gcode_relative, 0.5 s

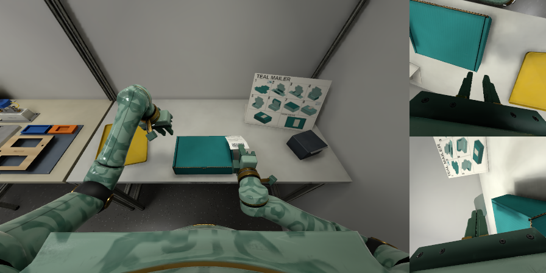R 409 -145 1025, 97 -3 -24, -24 0 -97, 0. L 480 156 1038, 21 -21 -96, 3 98 -20, 24. Base. Head 0 52. Camera 105 0 1493, 61 0 -79, 0 -100 0

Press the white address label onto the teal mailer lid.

T1 G91 G1 X-0.9 Y114.4 Z-4.5 A0.1 B-1.7 C-4.0 S0.1
T2 G91 G1 X4.0 Y-53.9 Z-14.5 A4.1 B4.1 C0.5 S23.7
